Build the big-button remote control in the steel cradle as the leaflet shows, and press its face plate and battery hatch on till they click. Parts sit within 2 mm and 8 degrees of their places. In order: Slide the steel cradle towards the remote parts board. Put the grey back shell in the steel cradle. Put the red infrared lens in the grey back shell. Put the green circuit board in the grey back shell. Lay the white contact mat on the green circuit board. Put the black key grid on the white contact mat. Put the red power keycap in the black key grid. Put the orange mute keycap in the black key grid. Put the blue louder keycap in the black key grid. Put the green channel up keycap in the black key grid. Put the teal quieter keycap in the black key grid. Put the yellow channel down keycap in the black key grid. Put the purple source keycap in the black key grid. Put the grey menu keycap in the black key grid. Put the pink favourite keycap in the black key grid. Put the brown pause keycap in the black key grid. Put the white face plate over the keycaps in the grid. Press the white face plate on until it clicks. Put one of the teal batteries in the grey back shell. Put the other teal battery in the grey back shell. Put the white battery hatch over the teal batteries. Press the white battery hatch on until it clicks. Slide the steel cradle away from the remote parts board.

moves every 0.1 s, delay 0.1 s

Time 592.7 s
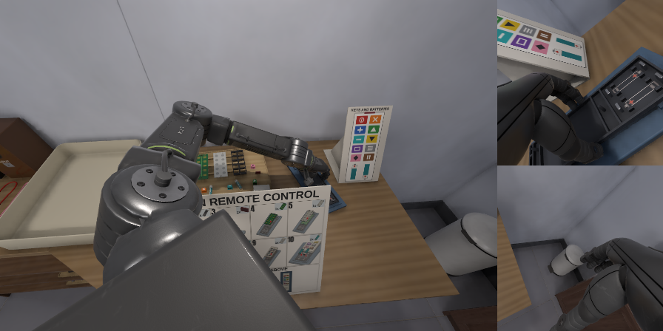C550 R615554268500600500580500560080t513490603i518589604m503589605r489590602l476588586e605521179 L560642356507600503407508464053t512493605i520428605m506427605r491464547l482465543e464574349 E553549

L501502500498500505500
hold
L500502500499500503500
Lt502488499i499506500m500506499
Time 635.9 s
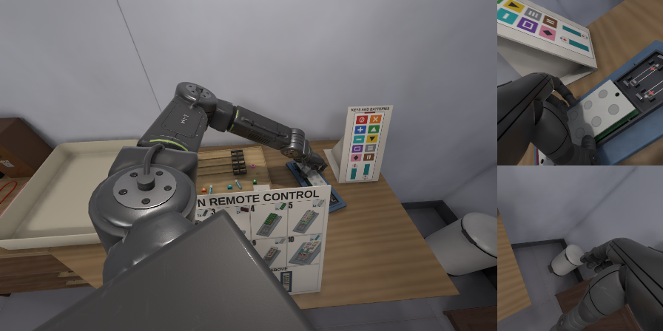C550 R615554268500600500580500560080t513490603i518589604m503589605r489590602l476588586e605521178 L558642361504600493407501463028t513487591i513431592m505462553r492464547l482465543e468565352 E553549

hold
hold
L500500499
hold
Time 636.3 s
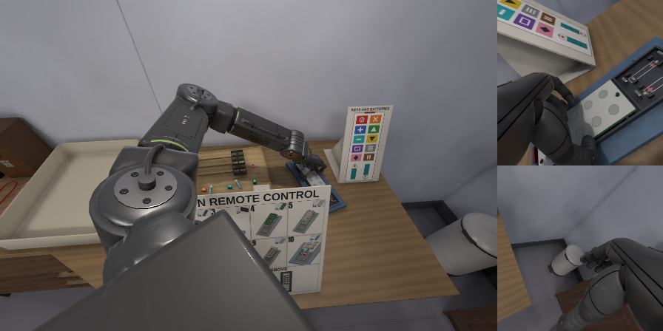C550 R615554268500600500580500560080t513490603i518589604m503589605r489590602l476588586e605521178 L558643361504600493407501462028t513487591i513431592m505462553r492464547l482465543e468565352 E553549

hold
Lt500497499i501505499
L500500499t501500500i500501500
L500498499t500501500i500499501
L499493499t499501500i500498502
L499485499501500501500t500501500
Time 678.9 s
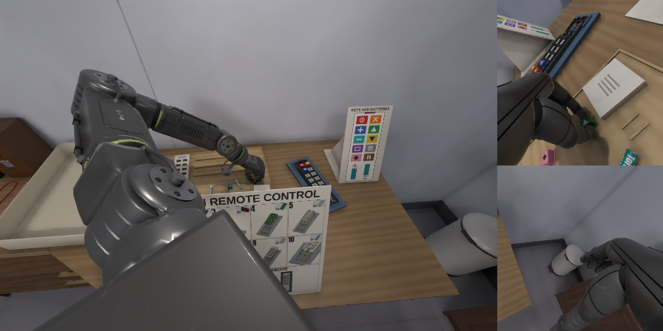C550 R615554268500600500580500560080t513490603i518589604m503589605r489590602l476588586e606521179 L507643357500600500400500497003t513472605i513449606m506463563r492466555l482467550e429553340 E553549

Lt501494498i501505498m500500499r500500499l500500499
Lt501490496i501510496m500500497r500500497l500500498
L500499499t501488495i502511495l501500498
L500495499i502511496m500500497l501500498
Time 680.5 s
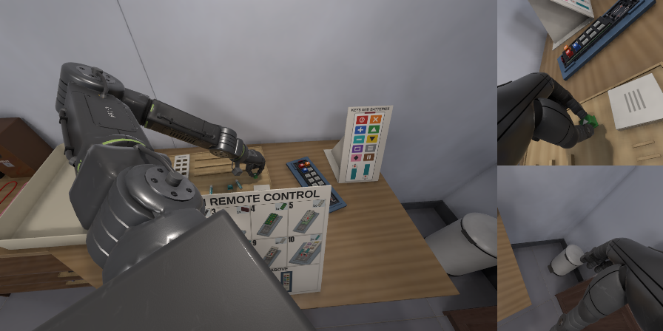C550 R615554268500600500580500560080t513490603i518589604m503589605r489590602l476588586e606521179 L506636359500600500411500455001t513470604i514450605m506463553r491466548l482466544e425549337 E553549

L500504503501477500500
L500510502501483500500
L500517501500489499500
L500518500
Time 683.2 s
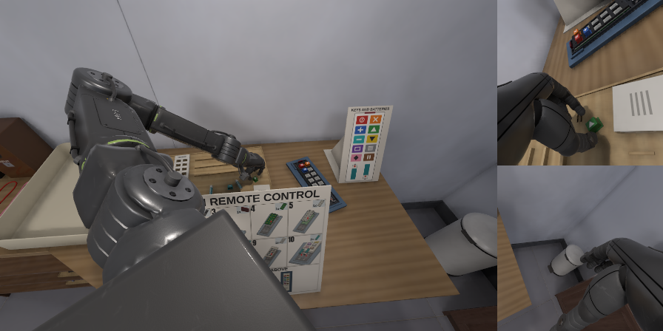C550 R615554268500600500580500560080t513490603i518589604m503589605r489590602l476588586e606521179 L506639360499600500416499445015t512480604i513442605m505463562r492467555l482467550e427551339 E553549

L501494501500538499500
L501496501501538499500
L501496500500539499500
L502496499500541498500
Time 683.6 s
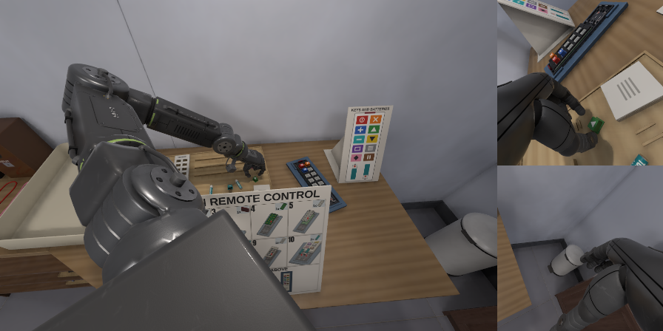C550 R615554268500600500580500560080t513490603i518589604m503589605r489590602l476588586e606521179 L506638360498600500402498482015t512480604i513441605m505463562r492467555l482467550e427550339 E553549

L502496498499543498500
L502496498499545498500
L501497498499545498500
L501498498500544498500
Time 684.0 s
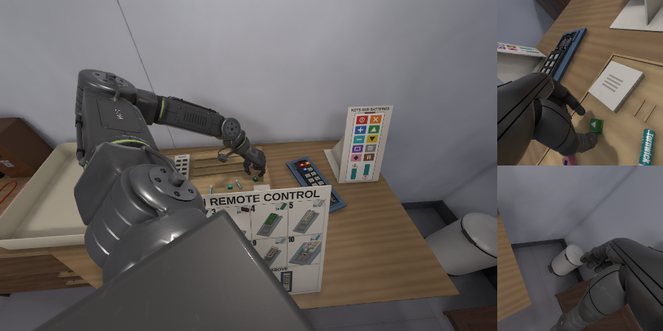C550 R615554268500600500580500560080t513490603i518589604m503589605r489590602l476588586e606521179 L506637360499600500403499526015t512480604i513441605m505463562r492467555l482467550e430553340 E553549

L501499498500541499500
L500499499500534500500e519513510
L500499499500525500500
L500499499500515500500
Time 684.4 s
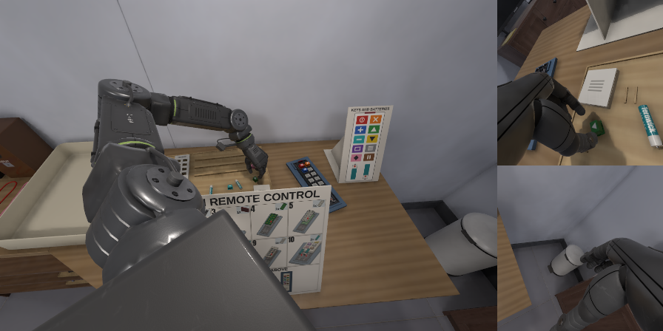C550 R615554268500600500580500560080t513490603i518589604m503589605r489590602l476588586e606521178 L507637360500600500424500565015t512480604i513441605m505463562r492467555l482467550e435559343 E553549

hold
L499499499
hold
hold
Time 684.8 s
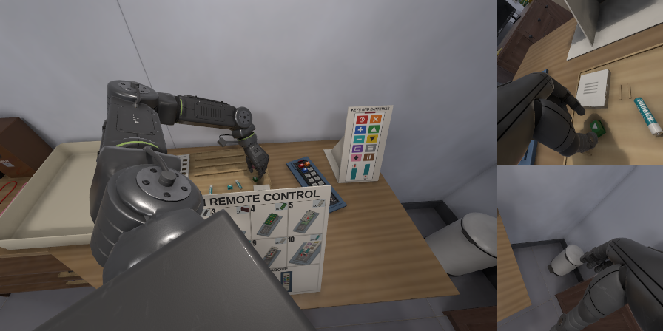C550 R615554268500600500580500560080t513490603i518589604m503589605r489590602l476588586e605521178 L507637360500600500433500575015t512480604i513441605m505463562r492467555l482467550e438559344 E553549

hold
L501506499
L501512500500500501500
L501516499
L501515499
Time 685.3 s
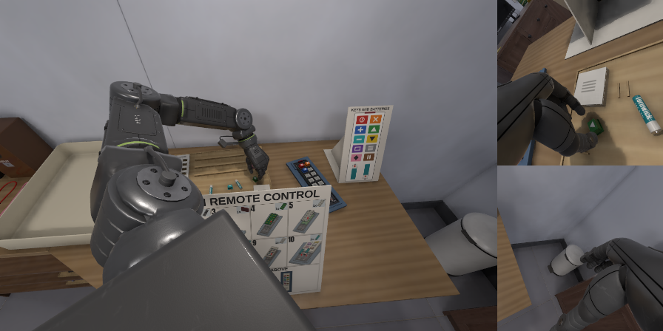C550 R615554268500600500580500560080t513490603i518589604m503589605r489590602l476588586e606521179 L507639360500600500433500575015t512480604i513441605m505463562r492467555l482467550e438560345 E553549

L500510499501500500500
L500505499t500498500i500503500
L500502499t500496500i500505500
Li500505500
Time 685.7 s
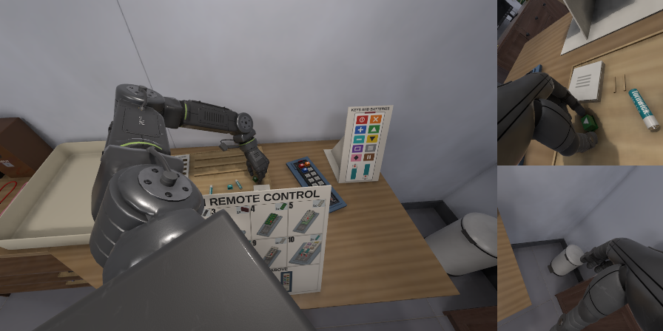C550 R615554268500600500580500560080t513490603i518589604m503589605r489590602l476588586e605521178 L507642360500600500433500575014t512479604i513443605m505463562r492467555l482467550e440562345 E553549

Lt500496501i500505500
L500500499i500505500
Lt500496500i500505500
Lt500494500i500505500
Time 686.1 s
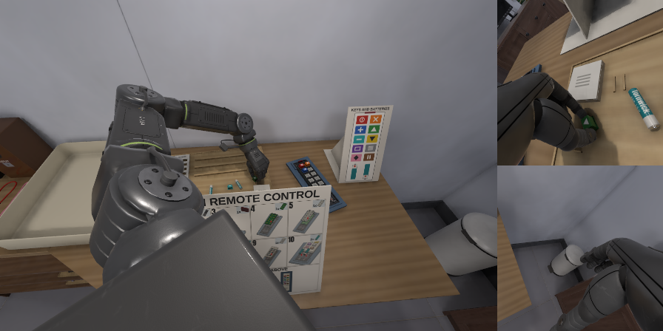C550 R615554268500600500580500560080t513490603i518589604m503589605r489590602l476588586e605521178 L507643360500600500433500575007t512476605i513448606m505463562r492467555l482467550e440562345 E553549

Lt500496499i500503499
Lt501492497i501508497m500500499r500499499l500500499
L500498499t501488496i502512495m500500497r500500497l500500498
L500490499t501487496
L501480499500499500500i502512496m500500497l501500498
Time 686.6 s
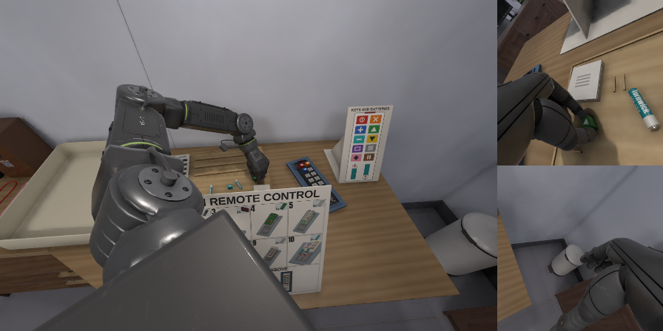C550 R615554268500600500580500560080t513490603i518589604m503589605r489590602l476588586e605521178 L507643360500600500433500575005t512474604i513450605m505463561r492466554l482467549e440562345 E553549

L509472501501494502500m500500497r500500498l501499498
L519471502501487504500t502487496r500500498
L528478504501481505500m500500497r500500498l500500498
L534487505501477506500
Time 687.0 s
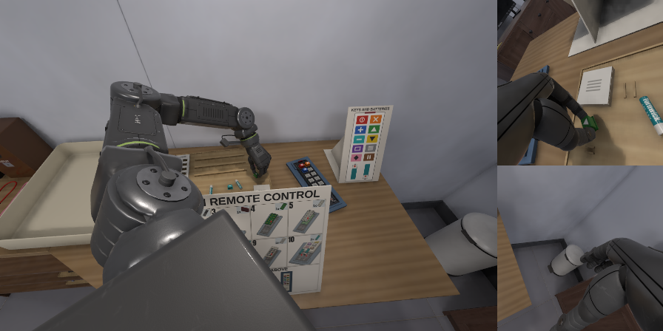C550 R615554268500600500580500560080t513490603i518589604m503589605r489590602l476588586e606521179 L509636361498600501430498571005t512474604i513450605m505463558r492466551l483467547e439560345 E553549

L537493506501476507500m500500498r500500498l500500498
L538497506501475507500m500500498r500500498
L538498507501475507500
L538498507500475507500m500500498r500499499l500499499
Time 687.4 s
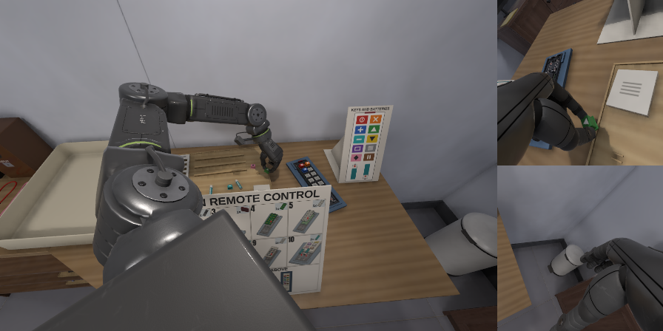C550 R615554268500600500580500560080t513490603i518589604m503589605r489590602l476588586e605521178 L520633363490600500415492552005t513474604i513450605m505463555r492467549l482467545e443562347 E553549

L538498507500475507500
L537498507499475507500
L537498507499474507500r499499499l500499499
L537498507499474506500
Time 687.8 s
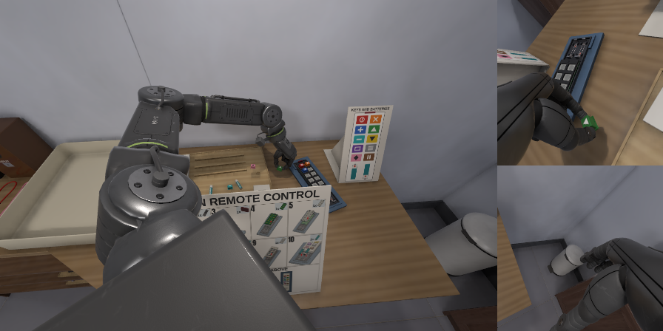C550 R615554268500600500580500560080t513490603i518589604m503589605r489590602l476588586e605521178 L531633365483598496405485528005t513474604i513450605m505463553r492466548l482466544e451565349 E553549

L537498507498475506500e535504506
L537499507498475506500
L537498507497475506500r500499499
L537498507497475506500
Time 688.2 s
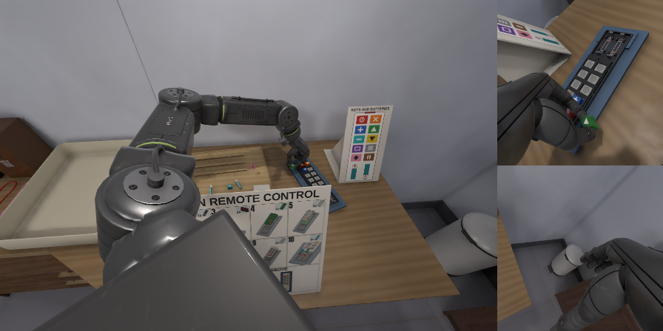C550 R615554268500600500580500560080t513490603i518589604m503589605r489590602l476588586e605521178 L542633367478597488402478502005t513474604i513450605m505463553r491465547l482465543e462566351 E553549

L536499507496475506500
L535500507496476506500
L529503506497479505500
L523505504498484503500
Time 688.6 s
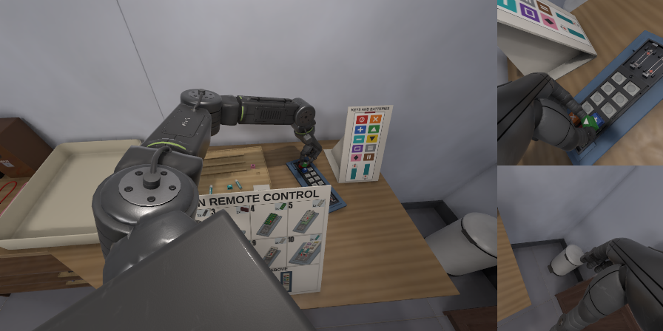C550 R615554268500600500580500560080t513490603i518589604m503589605r489590602l476588586e605521178 L553632369476594477407471478005t513474604i513450605m505463553r491464547l482465543e473568351 E553549

L513506502499490502500
hold
L502501499500498500500
hold
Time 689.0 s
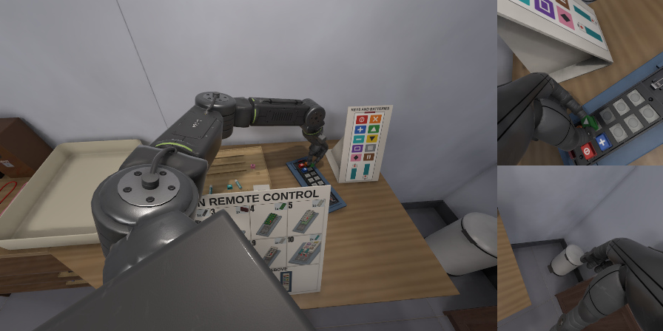C550 R615554268500600500580500560080t513490603i518589604m503589605r489590602l476588586e605521178 L559634370476593472412467466005t513474604i513450605m505463553r491464547l482465543e480569351 E553549

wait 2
L499500500500500499500
L499500500499499498500
L499501500498499497500
L499501500497498496500
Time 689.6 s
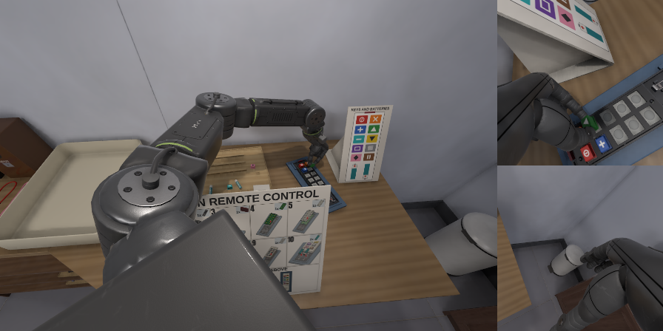C550 R615554268500600500580500560080t513490603i518589604m503589605r489590602l476588586e605521178 L560634371477593471412468465005t513474604i513450605m505463553r491464547l482465543e480569351 E553549

L499503500497498496500
L499505500497498497500
L499507500498499498500
L499509499
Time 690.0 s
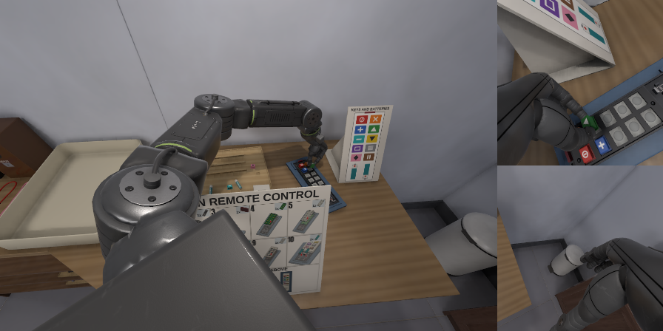C550 R615554268500600500580500560080t513490603i518589604m503589605r489590602l476588586e605521178 L560635371482593468412470464005t513474604i513450605m505463553r491464547l482465543e479570350 E553549

L500507500
L500505501t501491498i502509497
L501502501t500497499i500503499
L500501500t500501500i500499500
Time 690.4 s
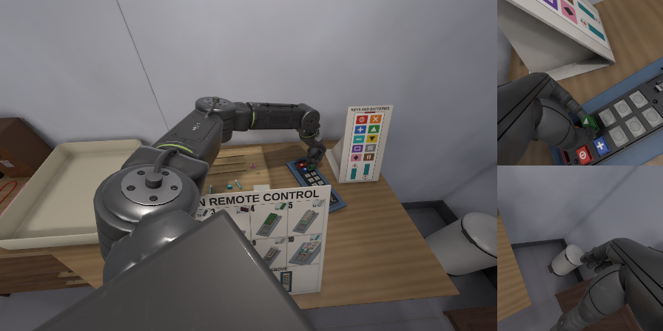C550 R615554268500600500580500560080t513490603i518589604m503589605r489590602l476588586e605521178 L560638371482593467411470464005t513474604i513450606m505463553r491464547l482465543e480572350 E553549

Lt500502500i499497500
Lt500506500i499493500m500501502r500501502l500501502
Lt500506500i499492500m500500505r500501504l501502504
Lt500504500m500500505r500502506l501502505
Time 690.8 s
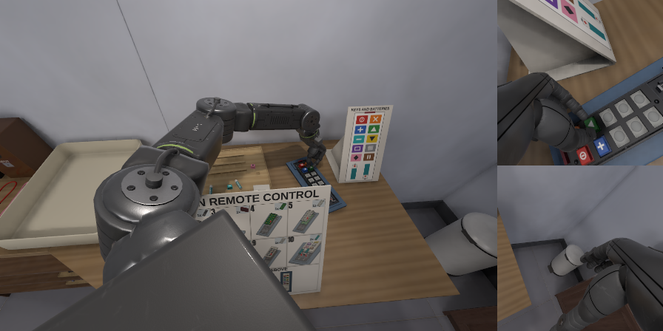C550 R615554268500600500580500560080t513490603i518589604m503589605r489590602l476588586e605521178 L560638371482593467411470464007t513475604i513448605m505463554r491465547l482465543e480572350 E553549

Lm500500505r500501505l501501504
Lm500500504r500500502l500500501
L499498499t500501500m500500504r500500503l500500502
L499491499
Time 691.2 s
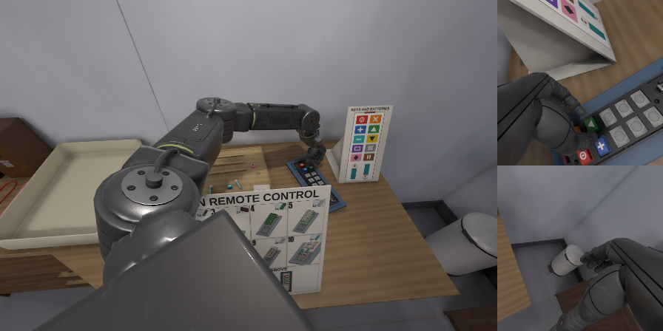C550 R615554268500600500580500560080t513490603i518589604m503589605r489590602l476588586e605521178 L560638371482593467411470464014t513479604i513442605m506463560r492466553l482467548e480572350 E553549

L497483499
L483479495502502499500
L466480489504503497500e457484505
L447487484506505496500
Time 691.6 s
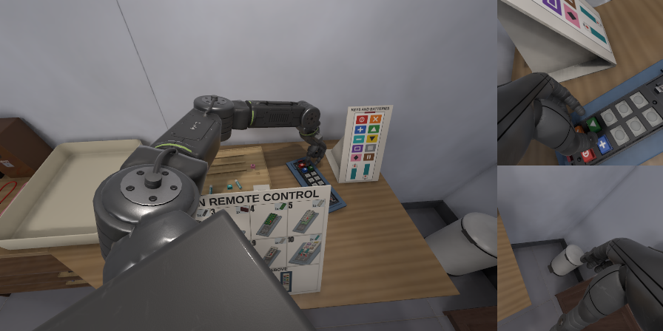C550 R615554268500600500580500560080t513490603i518589604m503589605r489590602l476588586e605521178 L559635371483593467411471464015t513480604i513442605m506463562r492466555l482467550e478570350 E553549

L436494481507505495500
L430500479508506495500
L429502478508506495500
L429502478508507495500
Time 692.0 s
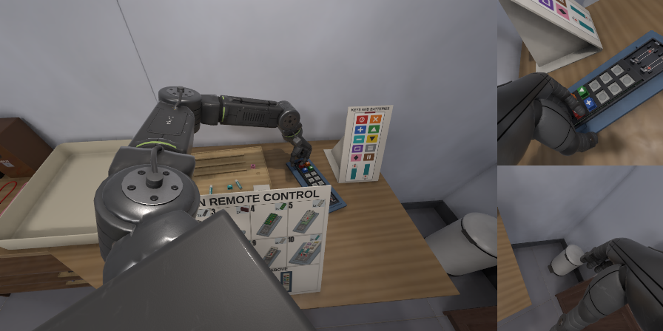C550 R615554268500600500580500560080t513490603i518589604m503589605r489590602l476588586e605521178 L542632367486596476408478467015t513480604i513442605m506463562r492466555l482467550e457565350 E553549

L428502478508507495500
L428502478508507495500
L427502478507507495500
L427503478507507495500
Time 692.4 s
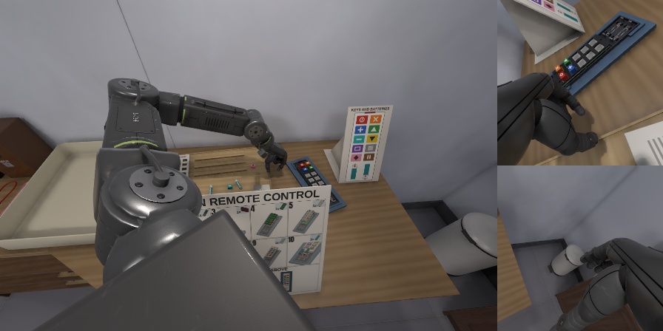C550 R615554268500600500580500560080t513490603i518589604m503589605r489590602l476588586e605521178 L518633360491599487405488472015t513480604i513442605m506463562r492466555l482467550e432554342 E553549

L428503478507507494500
L430503479507506494500e459465463
L435503480507506494500
L449506485
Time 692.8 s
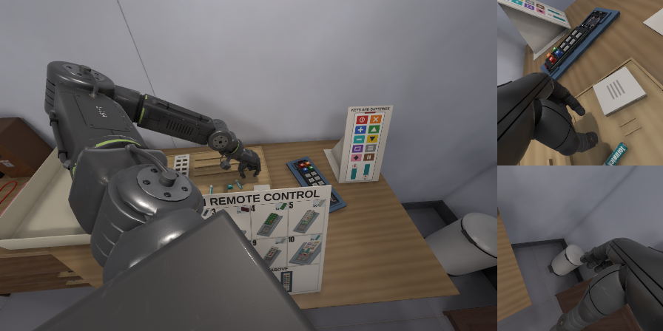C550 R615554268500600500580500560080t513490603i518589604m503589605r489590602l476588586e606521179 L499634355496600495403495478015t513480604i513442605m506463562r492466555l482467550e421545334 E553549

L463509489504503497500
L479508494
hold
hold
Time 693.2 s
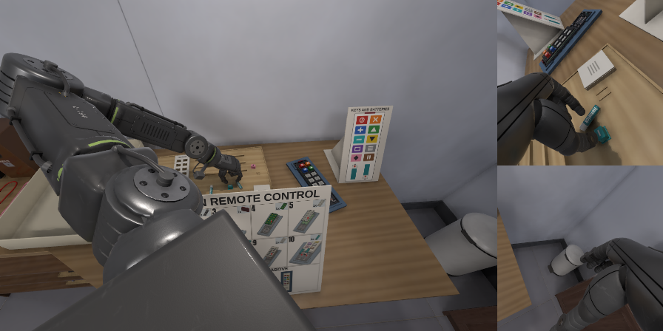C550 R615554268500600500580500560080t513490603i518589604m503589605r489590602l476588586e606521179 L486636352500600500402500482015t513480604i513442605m506463562r492466555l482467550e415541326 E553549

hold
hold
hold
L498504499500502500500
L497508499500503500500
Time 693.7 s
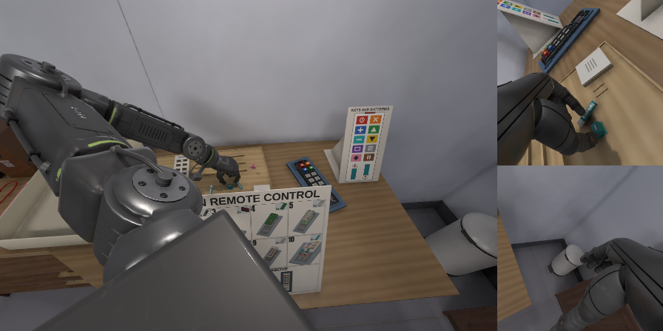C550 R615554268500600500580500560080t513490603i518589604m503589605r489590602l476588586e606521179 L485637352500600500402500482015t513480604i513442605m506463562r492466555l482467550e414541326 E553549

L497511499500503500500
L498512499
L499512499500501500500
L499511499
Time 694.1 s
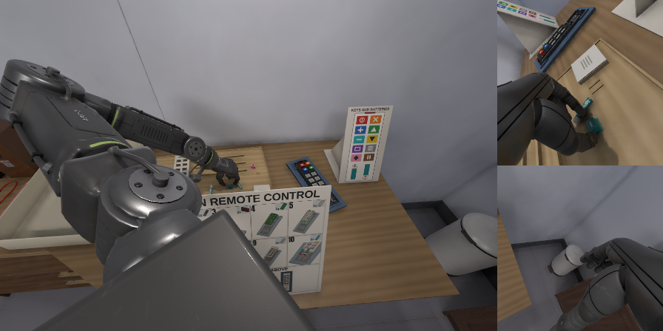C550 R615554268500600500580500560080t513490603i518589604m503589605r489590602l476588586e606521179 L484640352500600500401500485015t513480604i513442605m506463562r492466555l482467550e414544326 E553549

hold
Lt500498500i500503500
Lt500495500i500505500
L500500499i500505500
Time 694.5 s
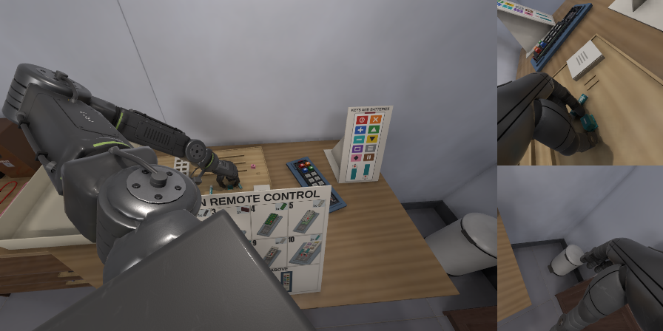C550 R615554268500600500580500560080t513490603i518589604m503589605r489590602l476588586e606521179 L484643352500600500401500485014t513479604i513443605m506463562r492466555l482467550e415545327 E553549

L500500499t500496500i500506500
Lt500496500i501506500
Li501506500
Lt500499500i500502499
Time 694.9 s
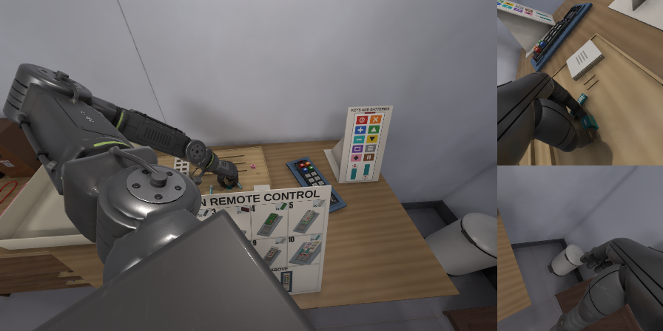C550 R615554268500600500580500560080t513490603i518589604m503589605r489590602l476588586e606521179 L484643352500600500401500485007t513475604i513448606m506463562r492466555l482467550e415545328 E553549

Lt501495499i501506498m500500499r500500499
Lt501490497i502510496m500500497r500500498l500500498
L500498499t501488496i502512496l501500498
L500490499m500500497r500500497
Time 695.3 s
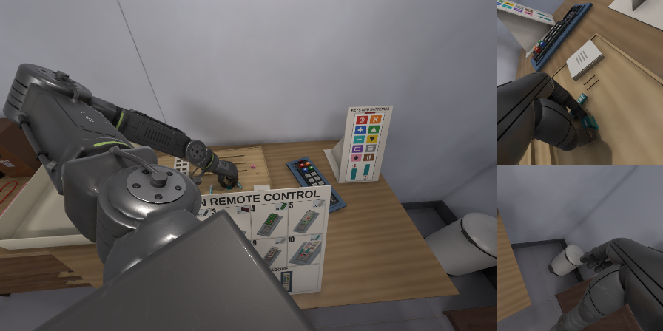C550 R615554268500600500580500560080t513490603i518589604m503589605r489590602l476588586e606521179 L484643352500600500401500485006t513475605i513450605m506463561r492466554l482467549e415545328 E553549

L503480499t501488496i502512496m500500497l501500498
L517473502499499501500i502512496r500500498
L534471505497497502500m500500497r500500498l500500498
L554478508495495504500
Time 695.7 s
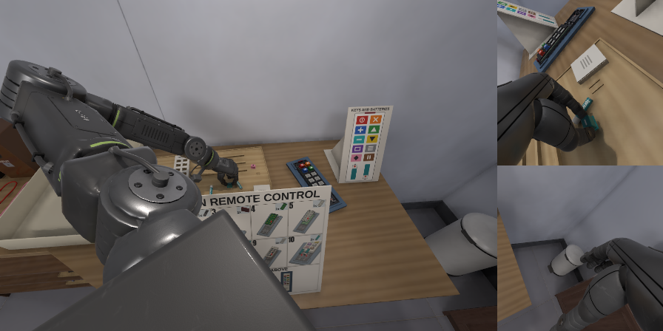C550 R615554268500600500580500560080t513490603i518589604m503589605r489590602l476588586e606521179 L485639352500600500401500485005t513474604i514450605m506463558r492466552l483467547e415543327 E553549

L567487511494493504500m500500498r500500498l500500498
L575494512494492505500m500500498r500500498
L577496513494491504500
L578497513495491504500m500500498r500499498l500499499
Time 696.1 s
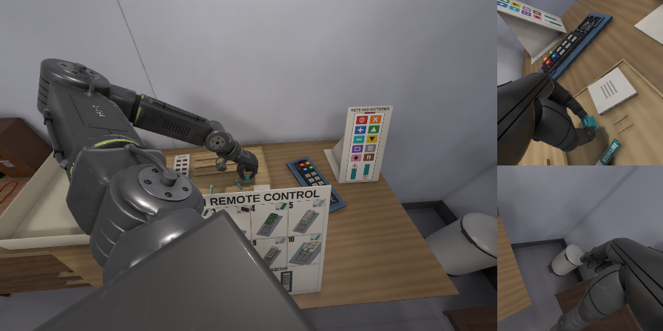C550 R615554268500600500580500560080t513490603i518589604m503589605r489590602l476588586e606521179 L506634355495600492402493479005t513474604i514450605m506463555r492467549l482467544e427550338 E553549

L578497512494491504500
L579497512494491504500
L579497512494492504500e569532524
L577497511494492504500
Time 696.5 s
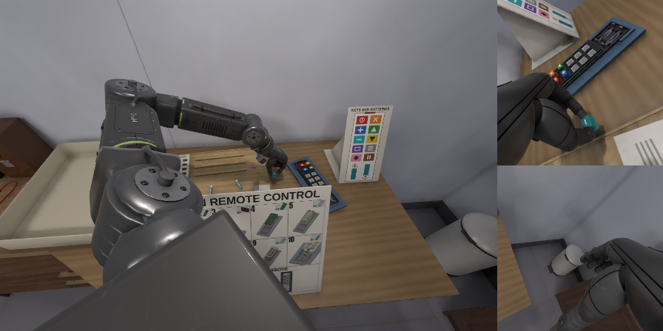C550 R615554268500600500580500560080t513490603i518589604m503589605r489590602l476588586e606521179 L527633359491599486405488472005t513474604i514450605m506463553r492466548l482466544e440560345 E553549

L572498510494493503500
L559501508495494503500
L543505505
L525505503499497501500
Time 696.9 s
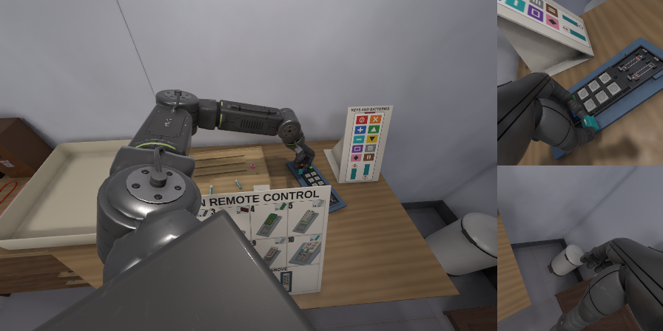C550 R615554268500600500580500560080t513490603i518589604m503589605r489590602l476588586e605521178 L549633362489597478408481465005t513473604i514450605m506463553r492466548l482466544e460568350 E553549

hold
hold
hold
Lt502489497m500499499r500499499l500499499
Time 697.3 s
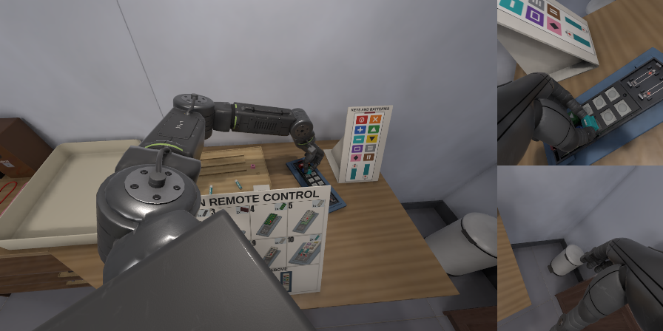C550 R615554268500600500580500560080t513490603i518589604m503589605r489590602l476588586e605521178 L555634363488596476409480463005t513473604i514450605m506463553r492466548l482466544e467570351 E553549

hold
hold
L500500499499500499500
hold
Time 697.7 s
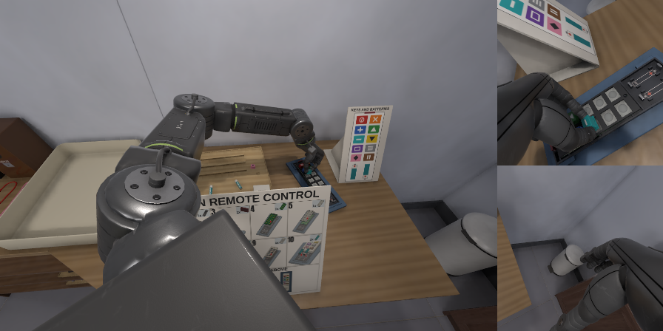C550 R615554268500600500580500560080t513490603i518589604m503589605r489590602l476588586e605521178 L555634363488596476409480463005t513474604i514450605m506462552r492465547l482465543e467570351 E553549

L500501499498498499500
L500502499497498499500
L500504499497497498500
L500506500
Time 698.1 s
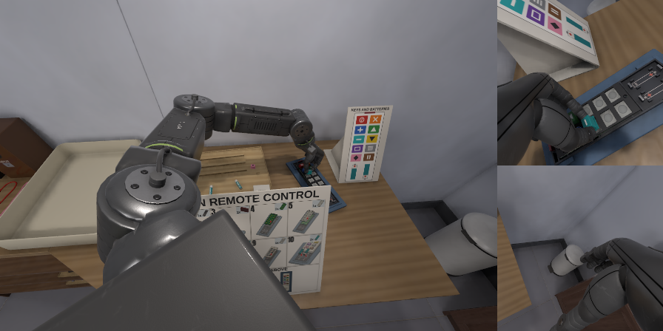C550 R615554268500600500580500560080t513490603i518589604m503589605r489590602l476588586e605521178 L555635363490596475409480463005t513474604i514450605m506462552r492465547l482465543e467570351 E553549

L500508500
L500509500
L500507500
L500504501499500500500t502491498i501509497r499499500
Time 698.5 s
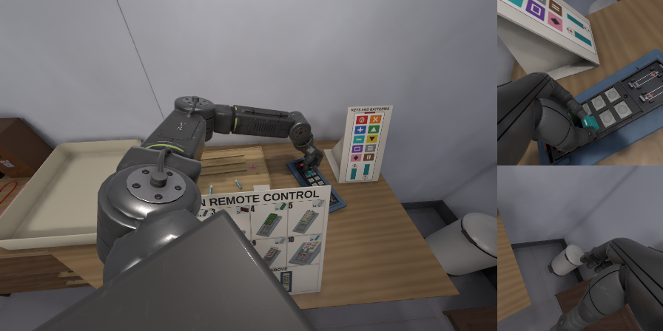C550 R615554268500600500580500560080t513490603i518589604m503589605r489590602l476588586e605521178 L556637363491596472410481461005t513474604i514450605m506462552r492465547l482465543e467572350 E553549

Lt500497499i500503499r500499500
L500501500t500501500i500499500r500501500
Li500498500r500501500
Lt500504500i500495500m500500501r500501501l500500501
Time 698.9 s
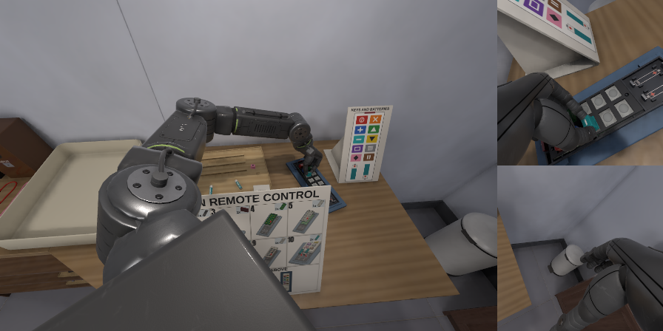C550 R615554268500600500580500560080t513490603i518589604m503589605r489590602l476588586e605521178 L556638363491595472410480462006t513474604i514450605m506462552r492465547l482465543e468572350 E553549

Lt499506500i499492500m500501504r500500503l501501503
Lt499504500m500502506r500501505l500501504
Lm499502506r500501505l500501504
Lm499500505r500501505l500500501
